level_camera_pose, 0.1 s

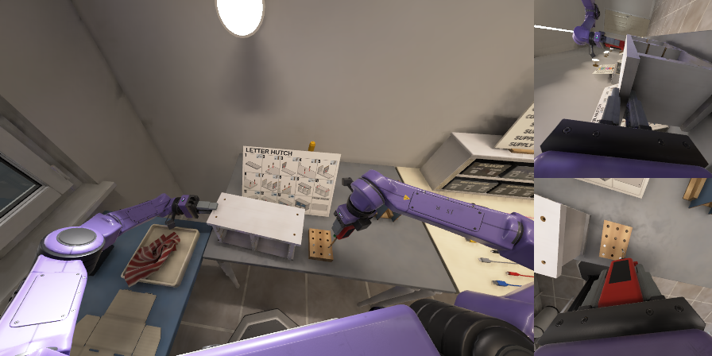R 250 541 269, 0 100 3, 96 -1 28, 46. L -202 591 374, 100 0 -7, 0 100 0, 16. Base. Head -10 48. Camera 755, 0 74 67, 100 0 0
R563635317500600503596499528046 L450648344600500493500600500016 B500500500 E500500

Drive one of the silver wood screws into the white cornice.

R562634317500600503596499528036 L449648343600500493500600500000
